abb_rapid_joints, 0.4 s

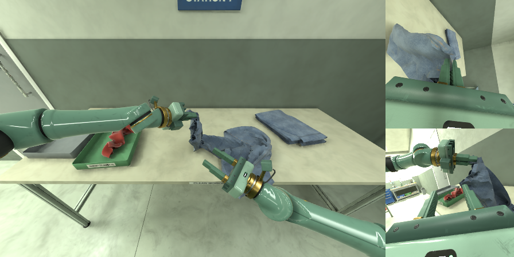R joints 34 54 -62 127 -88 -20 -35, 428 -62 1066, 57 79 21, 81 -58 -2, 55. L joints 100 36 -99 105 -149 25 106, 589 1 1123, 60 -72 -34, -26 -59 77, 3. Torso joints 344. Base. Head 0 37. Camera 151 0 1395, 80 0 -60, 0 -100 0
T_ROB_R: MoveAbsJ [33.8,53.8,-62.5,127.5,-88.1,-19.7,-34.5], vmax, fine, tool0;
T_ROB_R: g_MoveTo 55.3;
T_ROB_L: MoveAbsJ [99.9,36.5,-99.4,104.7,-148.8,24.7,106.0], vmax, fine, tool0;
T_ROB_L: g_MoveTo 3.2;
Set_torso [344.3];
Set_base [0.0,0.0,0.0];
Set_head [0.1,37.2];

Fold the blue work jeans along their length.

T_ROB_R: MoveAbsJ [37.1,50.9,-67.4,134.3,-41.1,-33.9,-75.5], vmax, fine, tool0;
T_ROB_L: MoveAbsJ [99.9,36.5,-99.3,104.9,-149.0,24.9,106.0], vmax, fine, tool0;
T_ROB_L: g_MoveTo 2.0;
Set_base [-0.1,-0.1,0.0];
Set_head [0.0,37.3];
